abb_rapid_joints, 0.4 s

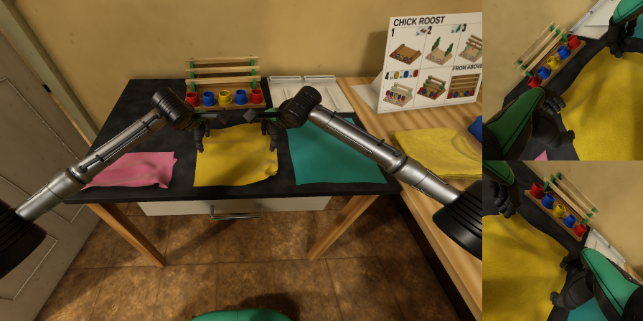R joints 56 35 -56 94 33 -68 42, 598 -116 833, 2 1 -100, 99 14 2, 53, tips 15 13 124, 21 81 125, 4 81 125, -13 81 121, -27 84 110. L joints 56 28 -55 91 29 -71 41, 601 82 833, 2 0 -100, -99 15 -2, 49, tips 15 -15 125, 21 -79 125, 4 -79 125, -12 -79 122, -28 -81 110. Torso joints 233. Base. Head -3 42. Camera 142 -4 1280, 64 -4 -76, -5 -100 1
T_ROB_R: MoveAbsJ [56.5,34.9,-56.2,94.0,33.1,-68.4,41.9], vmax, fine, tool0;
T_ROB_R: g_MoveTo 53.0;
T_ROB_R: Set_thumb [15.1,12.8,124.4];
T_ROB_R: Set_index [21.1,80.7,125.2];
T_ROB_R: Set_middle [3.9,81.0,125.2];
T_ROB_R: Set_ring [-12.6,81.5,121.4];
T_ROB_R: Set_little [-27.4,83.8,109.6];
T_ROB_L: MoveAbsJ [55.8,28.2,-54.6,91.3,28.8,-71.4,41.1], vmax, fine, tool0;
T_ROB_L: g_MoveTo 48.9;
T_ROB_L: Set_thumb [15.2,-14.8,124.5];
T_ROB_L: Set_index [20.8,-78.8,125.1];
T_ROB_L: Set_middle [4.0,-78.5,125.3];
T_ROB_L: Set_ring [-12.5,-79.0,121.7];
T_ROB_L: Set_little [-27.6,-81.0,109.5];
Set_torso [233.3];
Set_base [0.0,0.0,0.0];
Set_head [-3.0,42.0];

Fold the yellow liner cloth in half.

T_ROB_R: MoveAbsJ [56.0,34.8,-56.3,93.6,32.7,-67.8,41.9], vmax, fine, tool0;
T_ROB_R: g_MoveTo 52.8;
T_ROB_R: Set_thumb [15.1,12.6,124.4];
T_ROB_R: Set_index [21.1,80.9,125.2];
T_ROB_R: Set_middle [3.9,81.2,125.2];
T_ROB_R: Set_ring [-12.6,81.7,121.4];
T_ROB_R: Set_little [-27.3,83.8,109.6];
T_ROB_L: MoveAbsJ [55.3,28.1,-54.8,91.1,28.4,-70.9,41.2], vmax, fine, tool0;
T_ROB_L: g_MoveTo 48.6;
T_ROB_L: Set_thumb [15.2,-15.0,124.5];
T_ROB_L: Set_index [20.8,-78.7,125.1];
T_ROB_L: Set_middle [3.9,-78.4,125.3];
T_ROB_L: Set_ring [-12.5,-79.6,122.0];
T_ROB_L: Set_little [-27.6,-80.9,109.5];
Set_base [0.1,0.0,0.0];
